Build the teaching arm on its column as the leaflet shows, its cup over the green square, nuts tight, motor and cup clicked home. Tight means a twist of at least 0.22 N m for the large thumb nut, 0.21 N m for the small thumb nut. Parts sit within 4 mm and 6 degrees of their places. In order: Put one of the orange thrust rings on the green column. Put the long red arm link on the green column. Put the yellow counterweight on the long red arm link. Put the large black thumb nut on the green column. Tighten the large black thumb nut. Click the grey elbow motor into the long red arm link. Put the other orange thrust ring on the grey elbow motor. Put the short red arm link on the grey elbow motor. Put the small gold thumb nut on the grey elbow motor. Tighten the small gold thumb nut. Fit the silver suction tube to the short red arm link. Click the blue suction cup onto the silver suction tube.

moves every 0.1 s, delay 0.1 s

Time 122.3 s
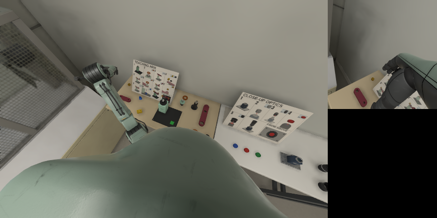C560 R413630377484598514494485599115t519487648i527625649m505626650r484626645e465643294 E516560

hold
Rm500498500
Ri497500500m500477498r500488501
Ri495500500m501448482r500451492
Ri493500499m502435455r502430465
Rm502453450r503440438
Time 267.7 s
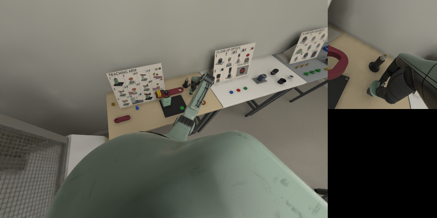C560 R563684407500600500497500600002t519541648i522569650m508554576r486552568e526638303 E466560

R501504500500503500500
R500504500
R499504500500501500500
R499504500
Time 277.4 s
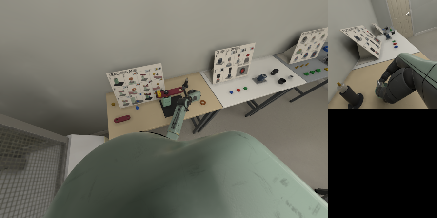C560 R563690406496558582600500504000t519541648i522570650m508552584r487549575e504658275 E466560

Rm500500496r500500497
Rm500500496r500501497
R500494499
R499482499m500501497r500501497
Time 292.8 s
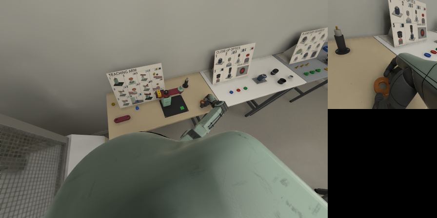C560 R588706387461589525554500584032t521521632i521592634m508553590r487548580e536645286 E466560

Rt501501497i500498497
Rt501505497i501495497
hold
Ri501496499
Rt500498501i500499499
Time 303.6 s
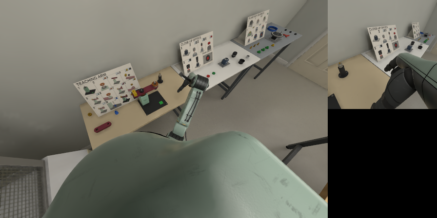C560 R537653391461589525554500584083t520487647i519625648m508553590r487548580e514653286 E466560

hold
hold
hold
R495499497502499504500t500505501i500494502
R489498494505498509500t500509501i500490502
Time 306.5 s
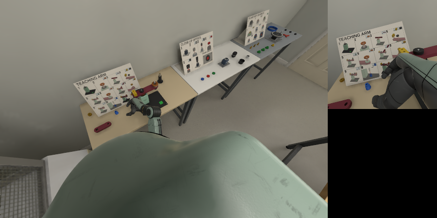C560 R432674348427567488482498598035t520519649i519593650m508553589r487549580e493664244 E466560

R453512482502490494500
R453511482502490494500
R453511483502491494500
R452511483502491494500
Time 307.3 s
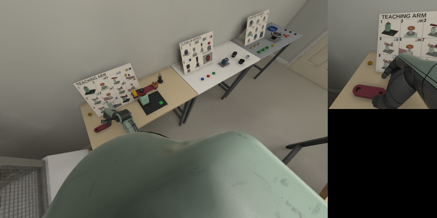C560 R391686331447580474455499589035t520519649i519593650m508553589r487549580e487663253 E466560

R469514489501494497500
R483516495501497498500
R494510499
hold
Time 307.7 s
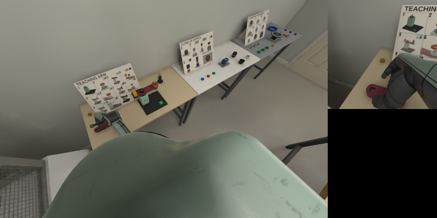C560 R377693326455584470446500584035t520519649i519593650m508553589r487549580e481662257 E466560

hold
R500500500
R499502500
R496510497
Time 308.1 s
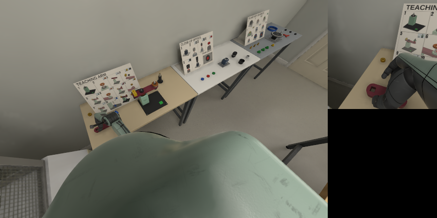C560 R377693326454584471446500584035t520519649i519593650m508553589r487549580e480662257 E466560

R492518495
R491520494
R491517494
R495510496
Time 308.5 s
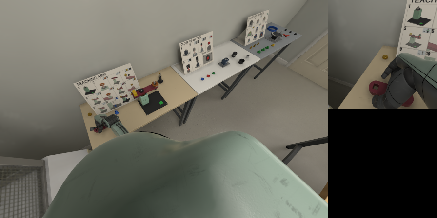C560 R374700324455584471446500584035t520519649i519593650m508553589r487549580e480662257 E466560

hold
hold
Rt500502500i500498500
Rt500505500i500495500
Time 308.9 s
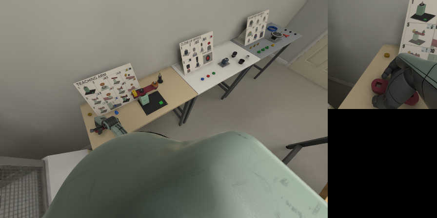C560 R373702323454584471446500584035t520519649i519593650m508553589r487549580e480662257 E466560

hold
Rt500504500i500495500
Rt500504500i500495500
hold
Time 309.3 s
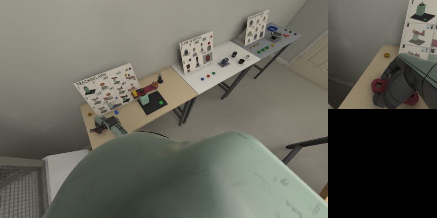C560 R373702323454584471446500584027t520524649i520588650m508553589r487549580e480662257 E466560

Rt499504500i500495500
Rt499504500i500495500
Rt500504500i501495500
Rt501504499i501495499
Rt501515496i502484496m500500497r500500497
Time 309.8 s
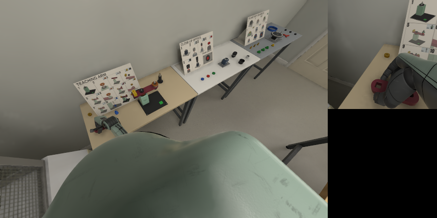C560 R373702323454584471446500584021t519527649i520584650m508553589r487549580e480662257 E466560

Rt503526493i504474492m500500496r500500496
Rt502530491i504472490
Rt503530491i505471490m500500496r500500497
Rm500500496r500500497
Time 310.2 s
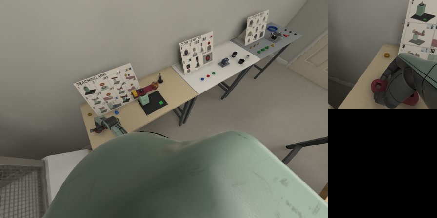C560 R373702323454584471446500584019t519529648i520581650m508553586r487549576e480662257 E466560

Rm500500496r500500497
Rm500500496r500500497
R500498500m500500496r500501497
R501488501
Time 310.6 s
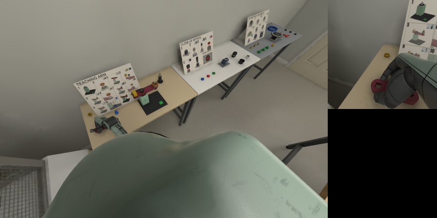C560 R373702323454584471446500584019t519529648i521582650m508553580r487549572e480662257 E466560

R504477503499502500500m500500497r500501497
R514473510499507500500
R525473516500511500500m500501498r500501498
R532472520500514500500
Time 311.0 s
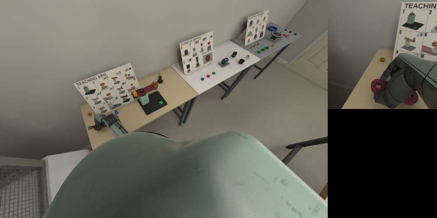C560 R377693326452584474452500588019t519529648i521582650m508553577r487550569e481662256 E466560

R535471522500515500500r500502499
R535471524500515500500
R535472524500515499500
R535473524500515499500
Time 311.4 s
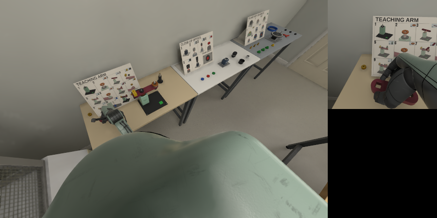C560 R392680337447583485474500596019t519529648i521582650m508554576r487552568e485663254 E466560

R536474524500515500500
R537475524500515500500
R537475525500516499500
R537476526500516499500
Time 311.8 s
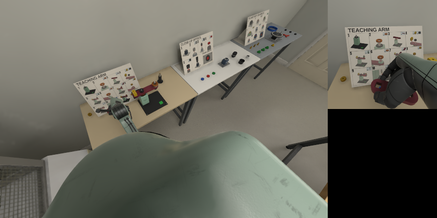C560 R408668348445583498497500600019t519529648i521582650m508554576r487552568e486663255 E466560

R537477526500516499500
R537477526500517499500t505530491
R538478526500517499500
R538479526500516499500
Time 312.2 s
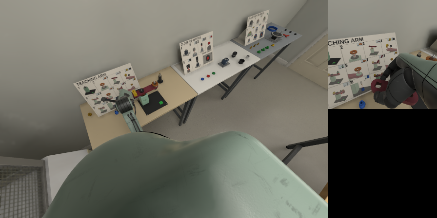C560 R425658360446583512522500598019t520529648i521581650m508554576r487552568e485662259 E466560

R538480527500516499500
R539482527500517499500
R539485527500518499500
R539487528500517499500
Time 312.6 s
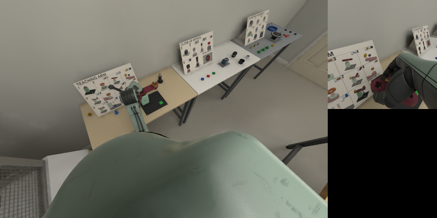C560 R442649372451583525545500589019t521529648i521581650m508554576r487552568e483661267 E466560

R539489528500516499500
R540493529500516499500
R541496529500516500500
R541500529500515500500
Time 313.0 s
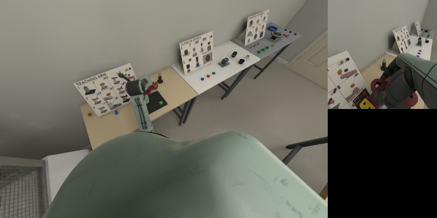C560 R460645385458584536565501576019t521529648i521581650m508554576r487552568e483658277 E466560

R541503529500516499500
R540504529500516499500
R537505527501515499500
R526511518501511499500
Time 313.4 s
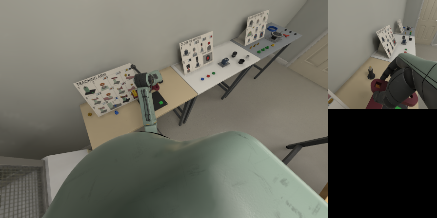C560 R478646398467584544581501559019t521529648i521581650m508554576r487552568e485655285 E466560

R513514509500506499500
R504510503
hold
R500500500
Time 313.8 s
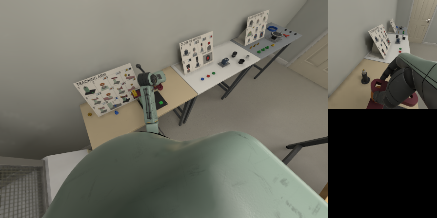C560 R484651402471584546585501552019t521529648i521581650m508554576r487552568e487654287 E466560

hold
hold
R500501500499500499500
R500502501497500498500
R500502501497499498500
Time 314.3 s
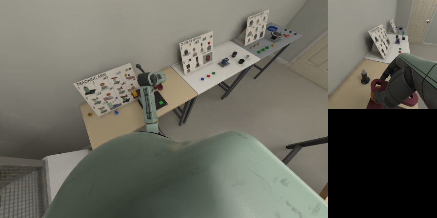C560 R484651402472584546585500552019t521529648i521581650m508554576r487552568e486654287 E466560

R500503500
R500504500499500499500
R500505500
R500505500
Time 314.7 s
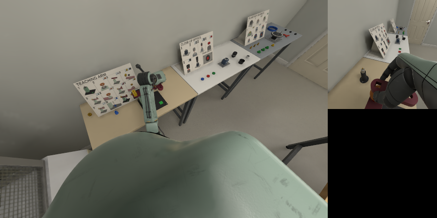C560 R484653402473586543585500553019t521529648i521581650m508554576r487552568e486654288 E466560

R500505499
R500505500
R500505500
R500504500
